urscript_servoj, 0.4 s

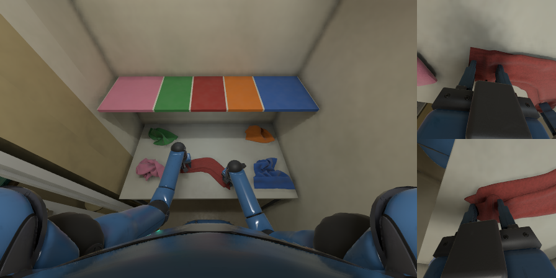R joints -16 -6 98 1 -90 -119, 395 -121 835, 4 3 -100, 71 71 5, 48. L joints -7 10 80 2 -89 17, 498 152 837, 2 -4 -100, 17 -99 5, 46. Torso joints 781. Base. Head 0 54. Camera 101 0 1697, 58 0 -81, 0 -100 0
servoj([-0.2752, -0.0985, 1.7155, 0.0224, -1.5747, -2.0798]) # right
rq_move(124) # right
servoj([-0.1280, 0.1782, 1.3989, 0.0416, -1.5553, 0.2943]) # left
rq_move(130) # left
set_torso([0.781])
set_base([0.000, 0.000, 0.0000])
set_head([0.0013, 0.9483])

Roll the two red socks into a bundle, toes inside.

servoj([-0.2837, -0.0835, 1.6943, 0.0262, -1.5657, -2.0713]) # right
rq_move(166) # right
servoj([-0.1387, 0.1863, 1.3760, 0.0500, -1.5424, 0.3054]) # left
rq_move(157) # left
set_base([0.000, 0.000, -0.0003])
